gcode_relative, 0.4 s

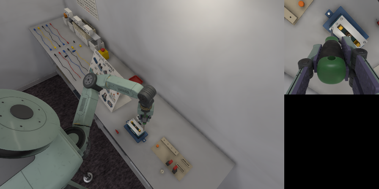R 590 -146 238, 0 0 -100, -60 80 0, 30. Base. Camera 232 -424 1094, 45 39 -81, 68 -73 3

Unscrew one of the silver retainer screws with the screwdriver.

G91 G1 X0.2 Y-0.1 Z-2.0 A0.0 B0.0 C-39.0 S0.4
